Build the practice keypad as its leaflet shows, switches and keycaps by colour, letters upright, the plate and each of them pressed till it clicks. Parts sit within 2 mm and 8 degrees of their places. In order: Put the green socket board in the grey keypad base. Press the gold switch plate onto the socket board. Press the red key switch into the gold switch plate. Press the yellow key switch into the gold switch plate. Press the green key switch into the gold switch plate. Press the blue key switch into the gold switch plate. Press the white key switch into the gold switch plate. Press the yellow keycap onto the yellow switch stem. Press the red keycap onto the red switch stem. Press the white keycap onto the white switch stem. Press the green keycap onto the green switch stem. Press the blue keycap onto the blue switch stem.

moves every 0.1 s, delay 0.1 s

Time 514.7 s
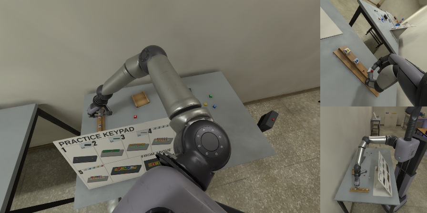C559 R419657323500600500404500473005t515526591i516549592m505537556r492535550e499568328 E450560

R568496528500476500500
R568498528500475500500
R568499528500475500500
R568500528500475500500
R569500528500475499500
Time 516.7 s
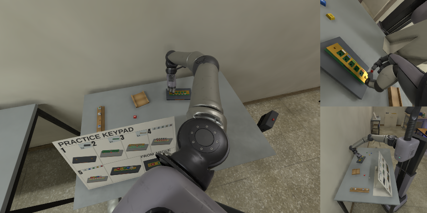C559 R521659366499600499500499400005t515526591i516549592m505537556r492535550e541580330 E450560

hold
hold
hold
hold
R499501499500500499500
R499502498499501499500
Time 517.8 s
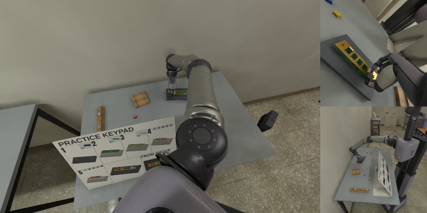C559 R523664367501600499501499400005t515526591i516549592m505537556r492535550e537583330 E450560

R500505499
R500504499
hold
R500504499500500499500
hold
hold
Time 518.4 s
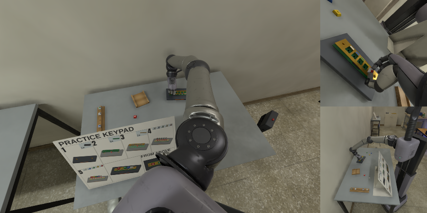C559 R523665368501600499501499400005t515525590i516549591m505537556r492535550e536584331 E450560

hold
R500502499t500502500i500498500
R500501499t500500501i500499500
Rt500498500i500502500
R500500499t500497500i500503500
R500498499t500495500i500505500
R500495498t499491502i499511501m500500502r500500501
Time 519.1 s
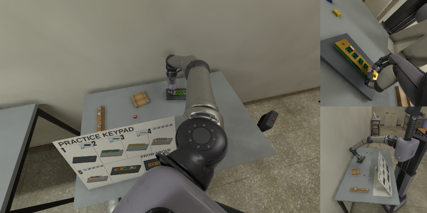C559 R523665367501600499501499400006t515525590i516550591m505537556r492535550e536584330 E450560

R499484498t499491501i498511500m500500504r500499503
R496474496500502500500t499498500i498506500m500500505r500499504
R481471487500507500500
R464475476500513500500i500499500m500500502r500500502
R448483466500519501500m500500501e522490495
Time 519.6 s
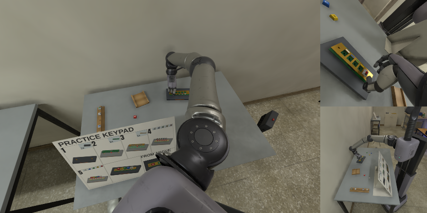C559 R521659366501600499499499400019t514517591i514561591m505537561r492534554e540579330 E450560

R440491461500522501500t500501500m500500501r500500501
R437496458500524501500
R435498458500525501500
R434498457500525501500
R434498457500525501500
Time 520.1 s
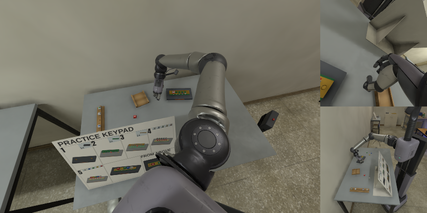C559 R499654352501600500471500404017t514519591i514560591m505537562r492534555e546575328 E450560

R434499457500525501500
R434499457500525501500
R434500458500525501500
R434500457500524501500e476499506
R434500458500524501500e471500506
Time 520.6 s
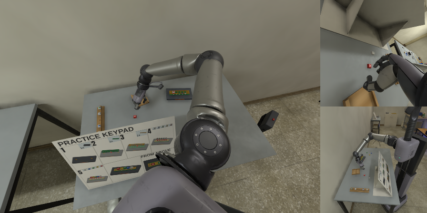C559 R473654335501600500440501420017t514519591i514560591m505537562r492534555e542574330 E450560

R434500458500524501500e464496507
R434499457500525501500e456492506
R434500457500525501500e444483503
R434499457500525501500
R435500457500524501500
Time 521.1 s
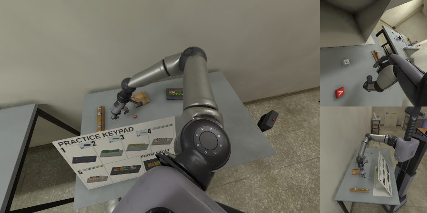C559 R447654319501600500417501444017t514519591i514560591m505537562r492534555e527572332 E450560

R439501459500522501500
R445502462500520501500
R455506471501517501500
R468515481501513501500
R480519490501508501500
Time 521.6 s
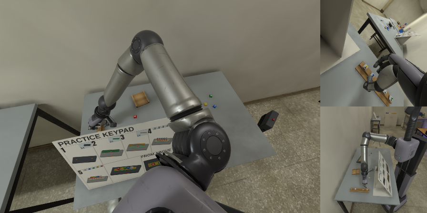C559 R424655303501600499404500471017t514519591i514560591m505537562r492534555e490553320 E450560

hold
R496508498
R499502499
hold
hold
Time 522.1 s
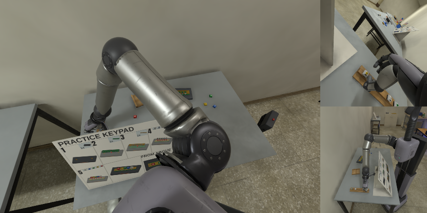C559 R418660301500600500403500478017t514519591i514560591m505537562r492534555e478553311 E450560

hold
hold
hold
R501500499
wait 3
R501506500t500502500
R501512500t500503499i500497499m500500499
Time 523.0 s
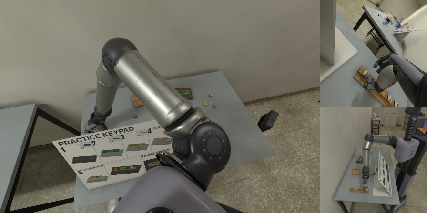C559 R418661301500600500403500478017t514519591i514560591m505537562r492534555e478553311 E450560

R501516500t500503500i500497500m500500501
R500515499t500501500i500498500m499500500
R500510499t501505499i501495499m500500498r500500498
Rt500499500i500499500m500500499r500500501
Rt500503499i500496499r500500499
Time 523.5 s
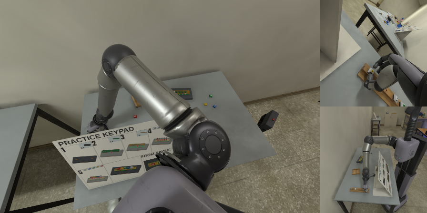C559 R419666301500600500403500478010t514523590i515555591m505537561r492534554e476557311 E450560

Rt500499501i500501501m500500502r500500501
Rt500502500i500497500m500500501
Rt500499501i500501501m500500501
hold
Rt500499500
hold
R500499499
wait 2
Rt500505500i500495500
hold
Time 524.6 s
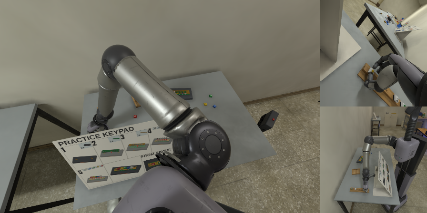C559 R419666301500600500403500477010t514523590i515555592m505536562r492534555e476557311 E450560

Ri500495500
Ri501495500
R500499499t500498499i500498499
Rt500500499i500497498m500500498r500500498
Ri500498498m500500497
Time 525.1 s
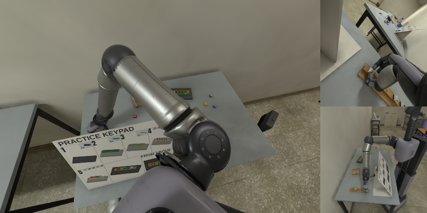C559 R419666301500600500403500478005t514526590i515550592m505536562r492534555e476557311 E450560

Rt501504499i501498499r500500497
Rm500500497
Ri500498500m500500497r500500498
Ri500497499r500500498
hold
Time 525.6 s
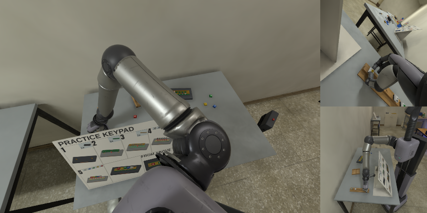C559 R419666301500600500403500478004t515527590i515550592m505536558r492534552e476557311 E450560

R500499499m500501499r500501498
R500496499
R500492499
R501480500
R504470501
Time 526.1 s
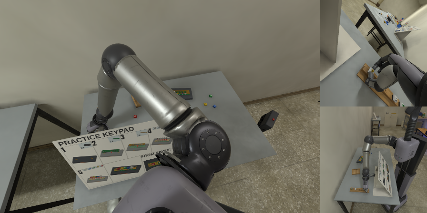C559 R419665301500600500403500478004t515527590i515550592m505537556r492535549e476557311 E450560

R518467510503500503500e519469505
R536472519505499505500e524467506
R551483528507497507500
R559491533507496508500
R562497535507494508500
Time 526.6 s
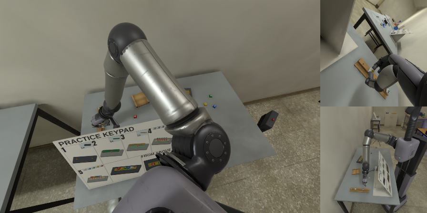C559 R429655308494600505403496476004t515527590i515550592m505537556r492535549e484546313 E450560

R563499536507492508500
R564500536506489507500
R564500536505487506500
R564500536504485505500e542501514
R563500536503484504500
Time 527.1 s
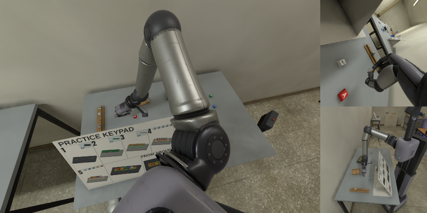C559 R454654323482598512408488463004t515527590i515550592m505537556r492535549e503544323 E450560

R563500535502481502500
R562500536500479500500
R563500536500477498500
R563500537499475497500
R563499537499473495500
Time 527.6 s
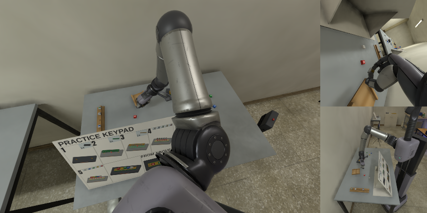C559 R479654338476597509422486439004t515527590i515549592m505537556r492535549e510545325 E450560

R563499537499471493500e502526510
R562499537499469492500
R561499537500467491500
R562499537501465489500
R561500537503464488500e493542507
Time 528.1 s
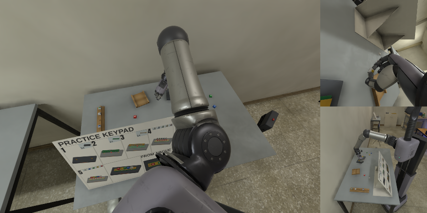C559 R504655353484599499453491412004t515527590i515549592m505537556r492535549e511555329 E450560

R559502536504462488500e488546503
R554506533505463489500
R539515524504471492500
R524522515503481495500
R511520506
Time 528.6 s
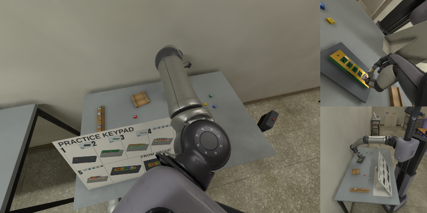C559 R526657366499600499497499400004t515527590i515549592m505537556r492535549e509572331 E450560

hold
hold
hold
R500500499
hold
hold
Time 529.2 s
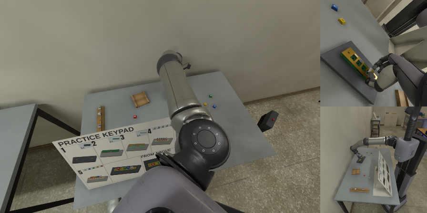C559 R528662368500600500502500400004t515527590i515549592m505537556r492535549e510578331 E450560

hold
hold
hold
R499498498
hold
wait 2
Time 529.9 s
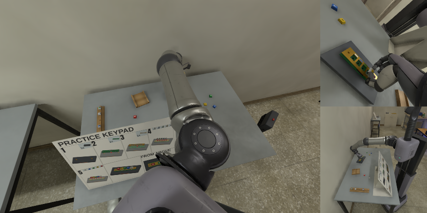C559 R528661367500600500502500400004t515527590i515549592m505537556r492535549e510578331 E450560

R499501499
R499503499499500501500
R499505499
R500506499
R500506499
R500506499
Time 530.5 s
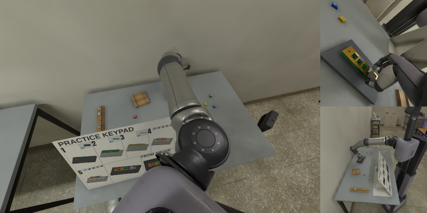C559 R528663367499600500502500400004t515527590i515549592m505537556r492535549e511580331 E450560

R499505499
R499505499
hold
R500504499
hold
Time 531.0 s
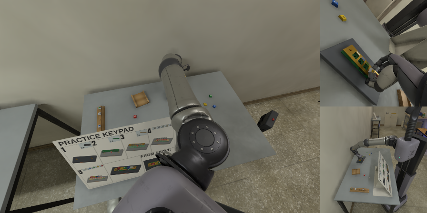C559 R528665368499600499502499400004t515526590i515549591m505537556r492535549e511582331 E450560

hold
R500502499t500502500i500499500
R500501499t500500501i500500501
R500500499t500498500i500502500
R500499499t500497500i500503500
Rt500496500i500504500
hold
